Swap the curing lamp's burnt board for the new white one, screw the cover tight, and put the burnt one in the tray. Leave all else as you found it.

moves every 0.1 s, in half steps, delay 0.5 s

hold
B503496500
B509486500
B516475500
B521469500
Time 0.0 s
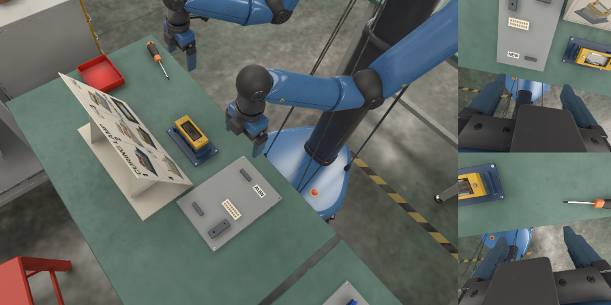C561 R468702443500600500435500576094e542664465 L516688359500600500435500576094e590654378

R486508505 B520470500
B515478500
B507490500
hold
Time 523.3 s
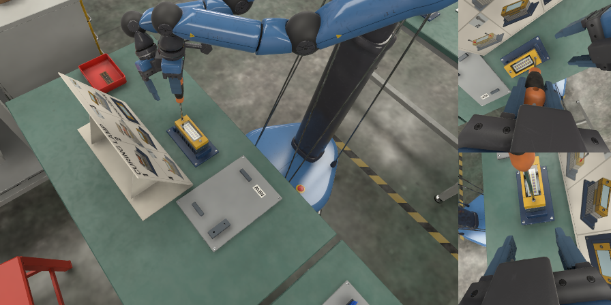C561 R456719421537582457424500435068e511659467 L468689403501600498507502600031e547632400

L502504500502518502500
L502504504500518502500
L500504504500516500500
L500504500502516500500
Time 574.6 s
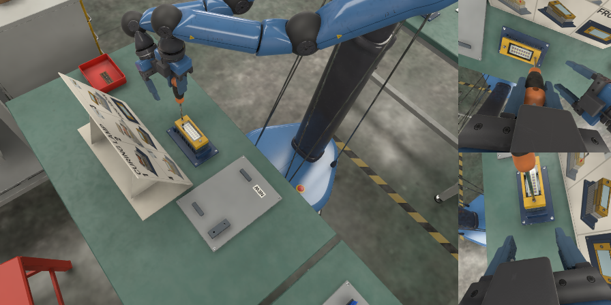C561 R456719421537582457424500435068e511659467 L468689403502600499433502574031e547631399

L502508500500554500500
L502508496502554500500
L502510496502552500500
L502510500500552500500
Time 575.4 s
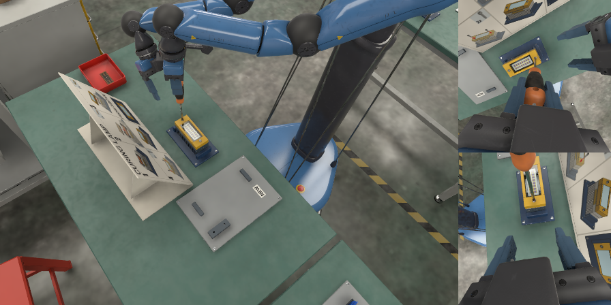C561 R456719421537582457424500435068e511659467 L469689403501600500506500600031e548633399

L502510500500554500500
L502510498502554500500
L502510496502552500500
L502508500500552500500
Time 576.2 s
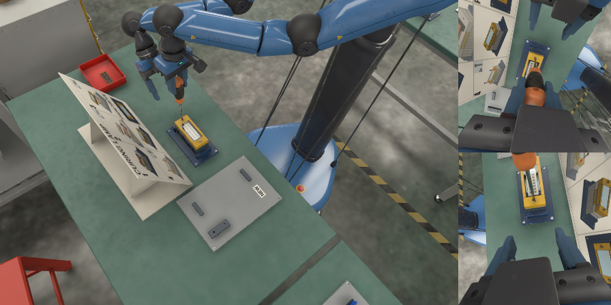C561 R456719421537582457424500435068e511659467 L468689403500600500576500565031e548633399

L502510500500554500500
L502508496502554500500
L502510496502552500500
L498510500500552498500
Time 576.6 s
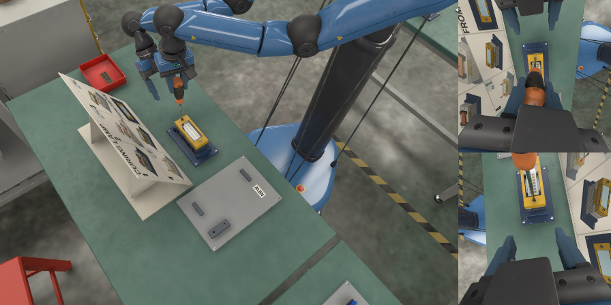C561 R456719421537582457424500435068e511659467 L469689403500600499595500530031e548633399

L502508502498554500500
L502508500500554500500
L502510500500552500500
L502510500500552500500
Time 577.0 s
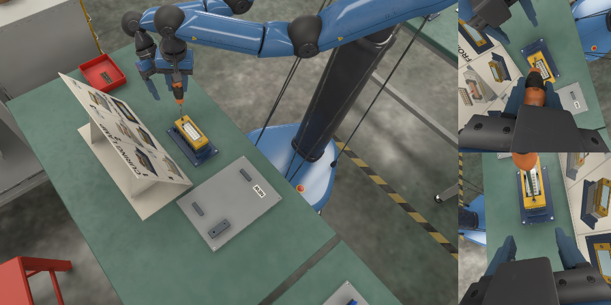C561 R456719421537582457424500435068e511659467 L469689403499600501600501490031e549633399

L502504500500540500500
L502498500500516500500
L500496500500498498500
L500496500500492498500
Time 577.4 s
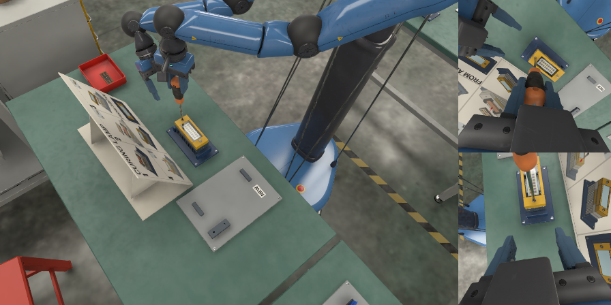C561 R456719421537582457424500435068e511659467 L469689403500600500588500452031e548633399

L502496500500492500500
L504494500
L502492500
L500494500
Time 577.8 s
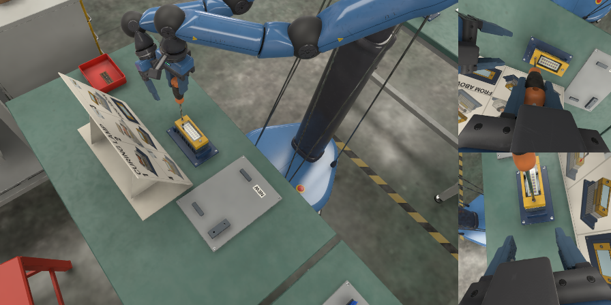C561 R456719421537582457424500435068e511659467 L469689403500600500579500439031e549634399

L500496500
hold
hold
hold
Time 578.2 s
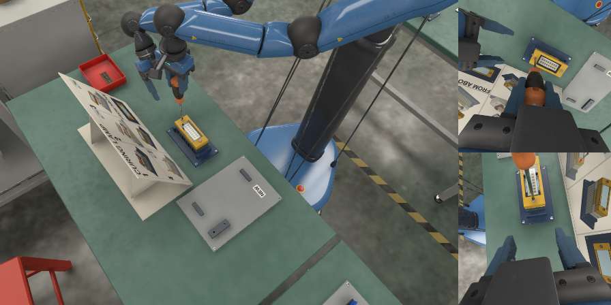C561 R456719421537582457424500435068e511659467 L469688403500600500581500442031e549634399

hold
hold
hold
hold
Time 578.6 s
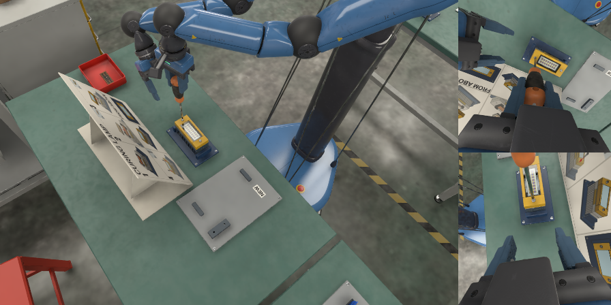C561 R456719421537582457424500435068e511659467 L469688403500600500581500442031e549634399

L500498500500494500500
L500498500500464500500
L500498500500434500500
L502500500500420500500
L502500498500416500500
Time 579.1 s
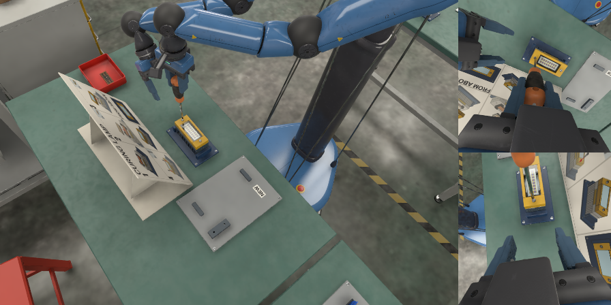C561 R456719421537582457424500435068e511659467 L469688403500600500581500442031e549634399

L500500502498416500500
L500498502498418500500
L502498500500418500500
L502498498500416500500
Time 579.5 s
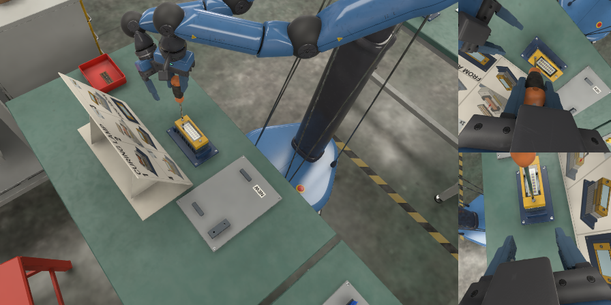C561 R456719421537582457424500435068e511659467 L469688403500600500598500481031e549634399

L500498498500416500500
L500498500500416500500
L502498500500418500500
L502498500500418500500
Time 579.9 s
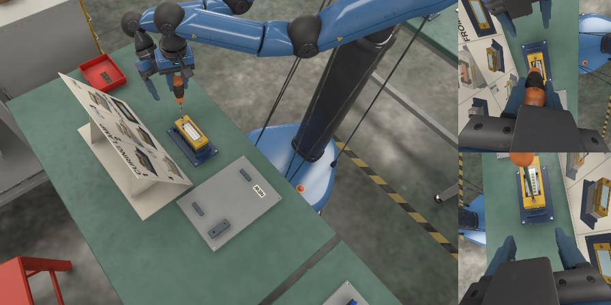C561 R456719421537582457424500435068e511659467 L469688403500600499590501543031e549634399

L500500500500416500500
L500500500500416500500
L500498502498416500500
L498498502498416498500
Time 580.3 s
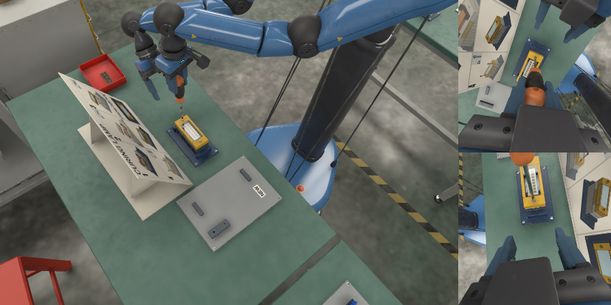C561 R456719421537582457424500435068e511659467 L469688403500600499547501589031e549633399

L502498500500416500500
L500500498500418500500
L502500498500418500500
L500498500500422500500
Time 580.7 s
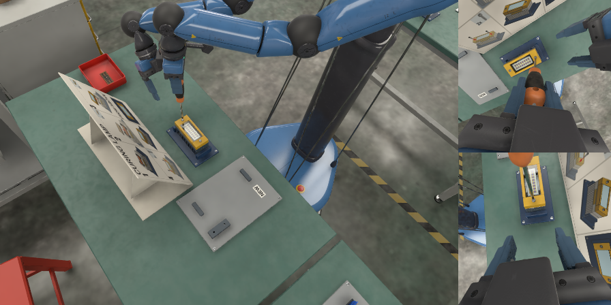C561 R456719421537582457424500435068e511659467 L469688403501600499484501599031e548633399

L502500500500452500500
L500498500500484500500
hold
hold
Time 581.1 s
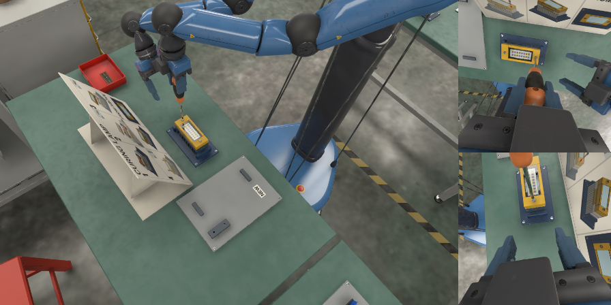C561 R456719421537582457424500435068e511659467 L469688403502600499428502570031e548632399

hold
hold
hold
hold
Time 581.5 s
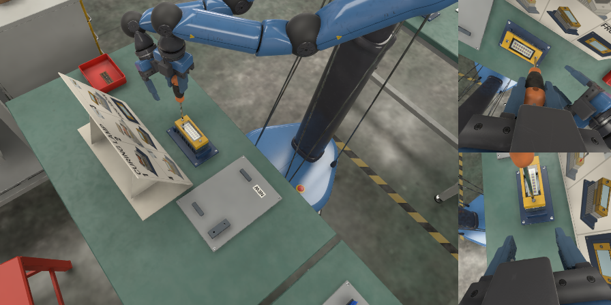C561 R456719421537582457424500435068e511659467 L469688403502600500415502553031e548632399

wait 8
L500500500
hold
L498498500
hold
hold
hold
hold
hold
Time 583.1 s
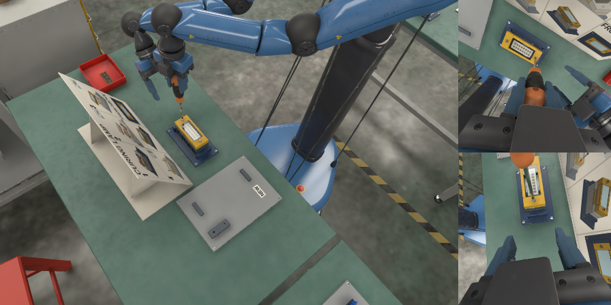C561 R456719421537582457424500435068e511659467 L468688403502600500415502553031e547632399

hold
L502500500
L502502500
L500504500
L500506500
L500504500
L502504500
L502504500
hold
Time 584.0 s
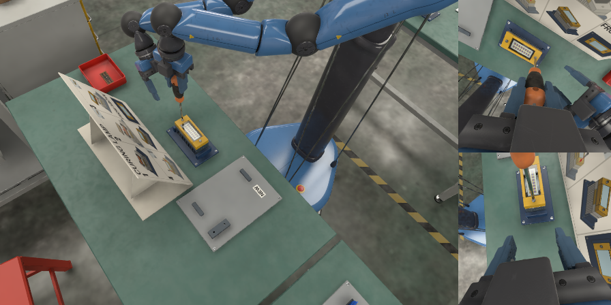C561 R456719421537582457424500435068e511659467 L468688403502600500415502553031e547632399

L500506500
hold
hold
hold
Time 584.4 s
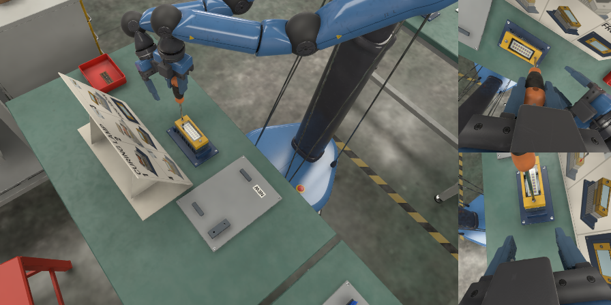C561 R456719421537582457424500435068e511659467 L468689403502600500415502553031e547632399

hold
hold
L502506500
L502508500
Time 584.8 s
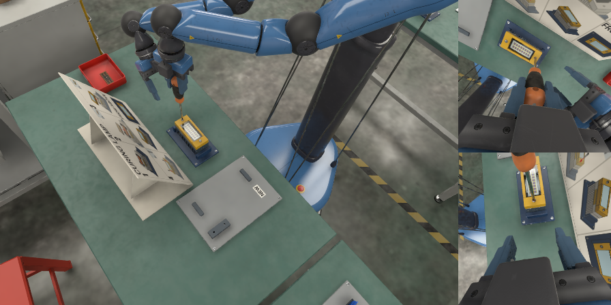C561 R456719421537582457424500435068e511659467 L468689403502600500415502553031e547631399

L500508500500512500500
L500508500500532500500
L500508500500546500500
L500510500500552500500
L502510500500554500500
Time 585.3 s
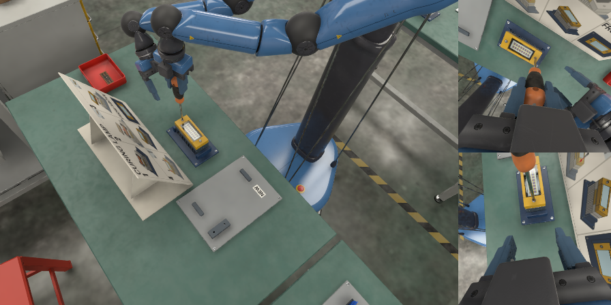C561 R456719421537582457424500435068e511659467 L468689403502600500415502553031e547632399

L504508500500554502500
L502508502500552500500
L502508500500552500500
L502508498502554500500
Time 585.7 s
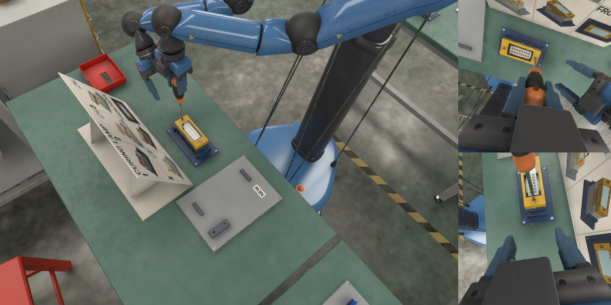C561 R456719421537582457424500435068e511659467 L468689403502600499435502576031e547631399

L502510498502554500500
L502510500500554500500
L502510500500554500500
L502510500500552500500
